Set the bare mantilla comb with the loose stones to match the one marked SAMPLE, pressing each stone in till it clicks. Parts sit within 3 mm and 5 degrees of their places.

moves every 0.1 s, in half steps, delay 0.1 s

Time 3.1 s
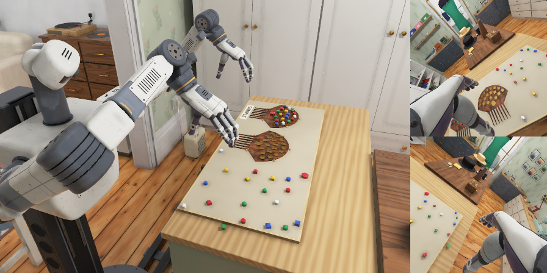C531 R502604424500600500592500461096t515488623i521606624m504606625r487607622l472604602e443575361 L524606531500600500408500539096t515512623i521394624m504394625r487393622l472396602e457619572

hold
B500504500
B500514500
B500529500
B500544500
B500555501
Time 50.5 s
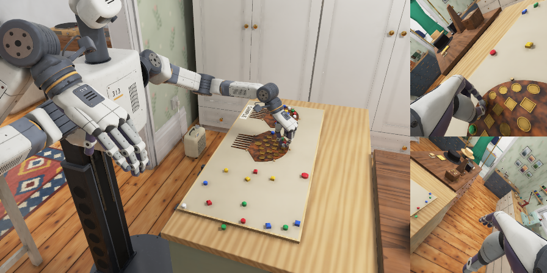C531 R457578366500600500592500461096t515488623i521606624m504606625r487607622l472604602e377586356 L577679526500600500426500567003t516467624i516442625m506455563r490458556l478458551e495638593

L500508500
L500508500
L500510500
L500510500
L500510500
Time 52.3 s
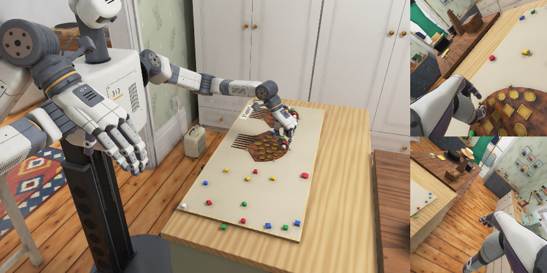C531 R457578366500600500592500461096t515488623i521606624m504606625r487607622l472604602e377586356 L573674519500600500427500568011t515471624i515435625m507455566r490460560l478459554e497638590

L446496400500504500500r500500502l500500503
L446498398m500500505r500500502l500500502
L444500394r500500502l500500502
L446500394500502500500r500500502l501501502
L444502396r500500502
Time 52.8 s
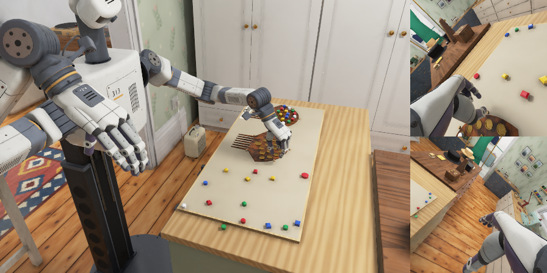C531 R457578366500600500592500461096t515488623i521606624m504606625r487607622l472604602e377586356 L561673496500600500428500569011t515471624i515435625m507456574r490460564l478460558e500645579

L444500394500504500500
L444500396
L444500394e515520421
L444500394500502500500
L446500394
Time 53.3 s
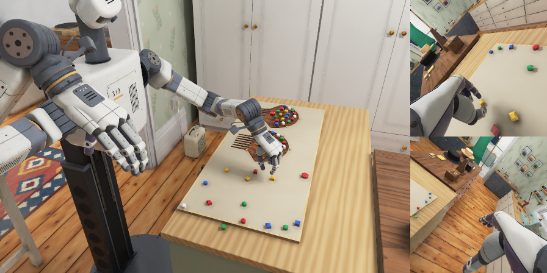C531 R457578366500600500592500461096t515488623i521606624m504606625r487607622l472604602e377586356 L548674472500600500429500571011t515471624i515435625m507456574r490460566l479461560e503651561

L446500394500504500500
L444500396
L444500396
L446500398500502500500
L446502398
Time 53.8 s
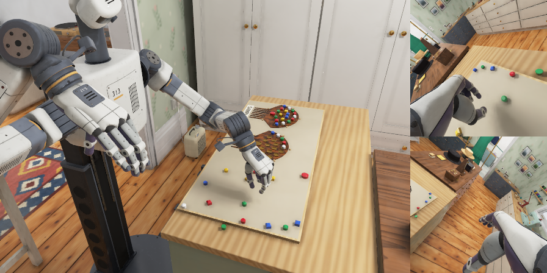C531 R457578366500600500592500461096t515488623i521606624m504606625r487607622l472604602e377586356 L535674447500600500431500572011t515471624i515435625m507456574r490460566l479461560e503654539

L450502406498502500500
L455504418498502500500
L467508439
L478510457500502500500
L489514478
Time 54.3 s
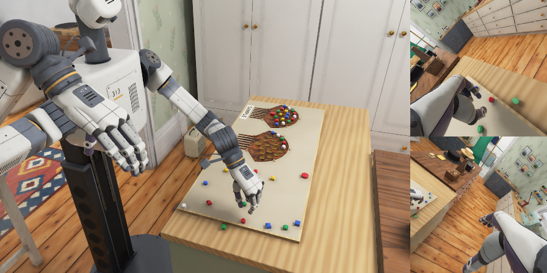C531 R457578366500600500592500461096t515488623i521606624m504606625r487607622l472604602e377586356 L524675428500600500432500573011t515471624i515435625m507456574r490460566l479461560e500654523

L496514492
hold
hold
L500502500
hold
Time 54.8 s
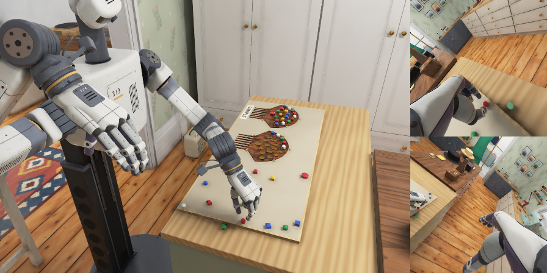C531 R457578366500600500592500461096t515488623i521606624m504606625r487607622l472604602e377586356 L524677426500600500432500574011t515471624i515435625m507456574r490460566l479461560e499655523

hold
hold
L500512500e504500506
L500522500
L502528500
L502522500t499496500i500505500
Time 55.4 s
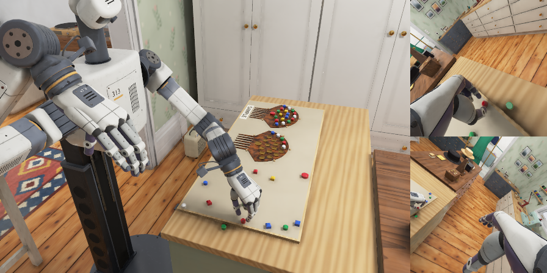C531 R457578366500600500592500461096t515488623i521606624m504606625r487607622l472604602e378586356 L523679426500600500432500574011t515471624i515435625m507456574r490460566l479461560e499655523

L500516500
Lt500496500i501505500
Lt500497500i500505500
Lt500501500i500501500
Lt501496499i501506498
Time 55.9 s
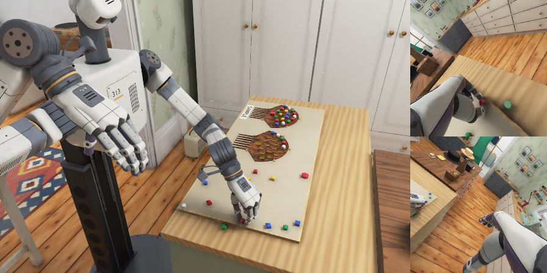C531 R457578366500600500592500461096t515488623i521606624m504606625r487607622l472604602e378586356 L523682426500600500432500574004t515468624i515440626m507456574r490460566l479461560e499656524

Lt501490497i502510496m500500497r500500497l500500497
Lt501486495i502513495
L500494500m500500497r500500497
L500480500t502486496m500500497r500500497l501499498
L504468508m500500497l501499498
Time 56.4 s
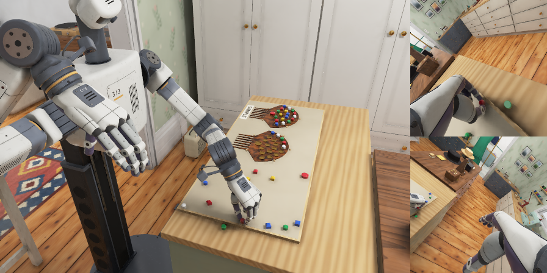C531 R457578366500600500592500461096t515488623i521606624m504606625r487607622l472604602e378586356 L523681426500600500432500574003t515467624i516442625m507456570r490460562l479460556e499656524

L513462523m500500497r500500497l501499498
L526466547m500500497r500500497l500500498
L537474571
L546484590m500500497r500499498l500500498
L552494600
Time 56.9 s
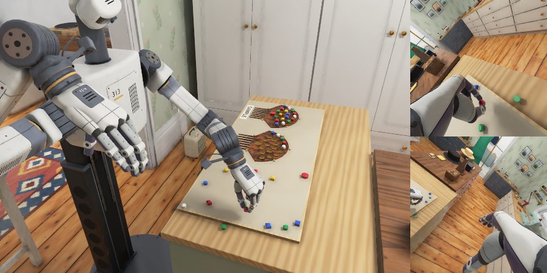C531 R457578366500600500592500461096t515488623i521606624m504606625r487607622l472604602e377586356 L530674437500600500432500574003t515467624i516441625m507456566r491460558l479460553e503654533

L556498606m500500497l500499498
L556500608m500499498r499499499
L556500608e504482600
L557500610
L556500608r500499499l500499500
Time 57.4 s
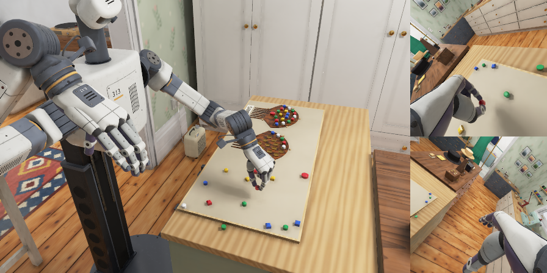C531 R457578366500600500592500461096t515488623i521606624m504606625r487607622l472604602e377586356 L541674460500600500432500574003t515467624i516441625m507455563r490459557l478459551e504651556

L554500606
L556500608
L556500608
L556500608
L554500606
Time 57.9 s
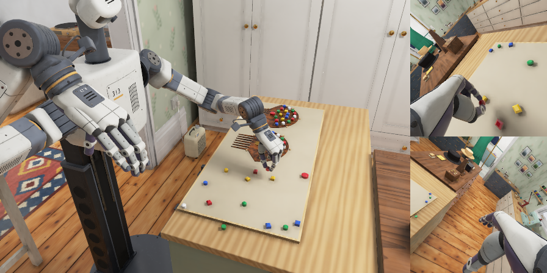C531 R457578366500600500592500461096t515488623i521606624m504606625r487607622l472604602e377586356 L555674485500600500432500574003t515467624i516441625m507455563r490458556l478458551e501646576

L556500608
L557500610
L554502602
L548506592
L539514574
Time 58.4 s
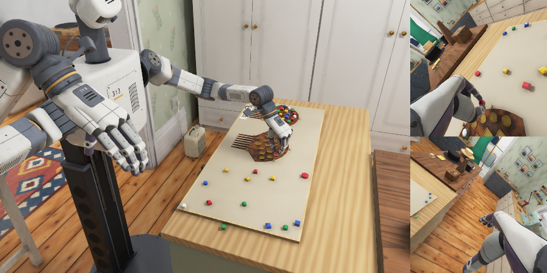C531 R457578366500600500592500461096t515488623i521606624m504606625r487607622l472604602e377586356 L567674510500600500432500574003t515467624i516441625m507455563r490458556l478458551e498639589

L528518555
L517522531
L509522516
L502516504
hold
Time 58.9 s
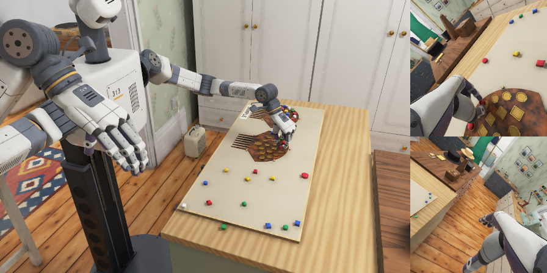C531 R457578366500600500592500461096t515488623i521606624m504606625r487607622l472604602e377586356 L573678520500600500432500574003t515467624i516441625m507455563r490458556l478458551e496638592

hold
L500500500
hold
L500502500
L500504500
L500508500
L500512500
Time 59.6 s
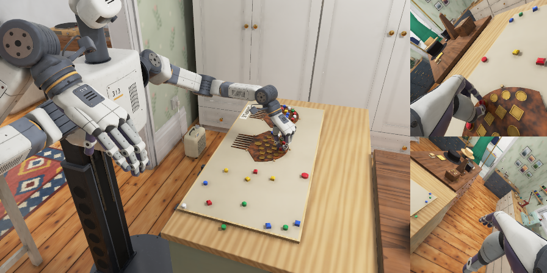C531 R457578366500600500592500461096t515488623i521606624m504606625r487607622l472604602e377586356 L573679520500600500432500574003t515467624i516441625m507455563r490458556l478458551e496638591

L500512500
L500512500
L500510500
hold
hold
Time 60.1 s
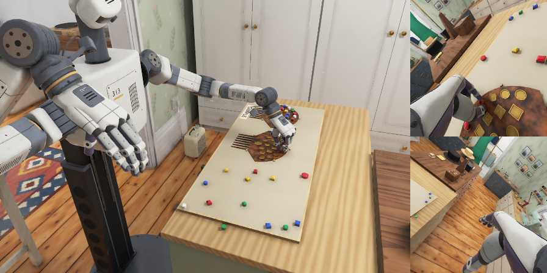C531 R457578366500600500592500461096t515488623i521606624m504606625r487607622l472604602e377586356 L573681519500600500432500574003t515467624i516441625m507455563r490458556l478458551e495639591

L500506500
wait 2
L500502500t501493498i501506498
L500498500t500501500i500501500
L500484500t500502500i500498500
L498470498t500504500i500497500
L491462486
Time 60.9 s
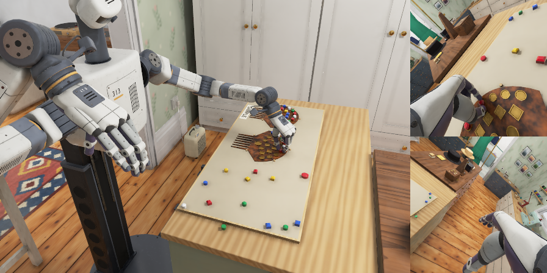C531 R457578366500600500592500461096t515488623i521606624m504606625r487607622l472604602e377586356 L572678519500600500432500574008t515470624i516439625m507455563r490458556l478458551e496638591

L481468471t500502500i499497500m500500502r500502502l500501501
L468478447i499497500m500502506r500502506l501502505
L457486430m500501504l500501503
L448492414m499501507l501501505
L444496408t500501500r500500502l500501504
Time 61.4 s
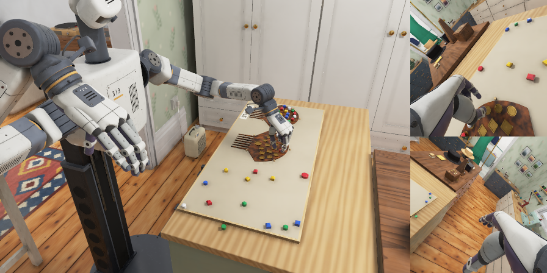C531 R457578366500600500592500461096t515488623i521606624m504606625r487607622l472604602e377586356 L565674507500600500432500574010t515471624i515435625m507457569r490460562l478460555e498640588

L440498402m500500505r500500502
L440500402m500500502r500500502
L440500402m500499502r500500502l501500501
L440500402r500500502
L440500402
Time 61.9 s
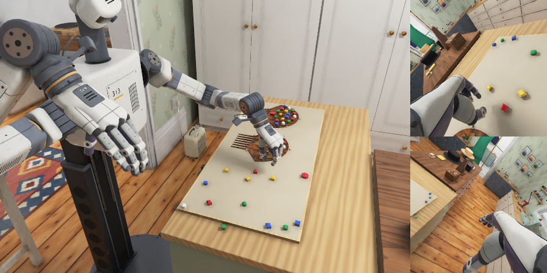C531 R457578366500600500592500461096t515488623i521606624m504606625r487607622l472604602e377586356 L551674485500600500432500574011t515472624i515435625m506456574r490460565l479461559e501647575

L440500402
L440500402
L440500402
L442500404
L442502406
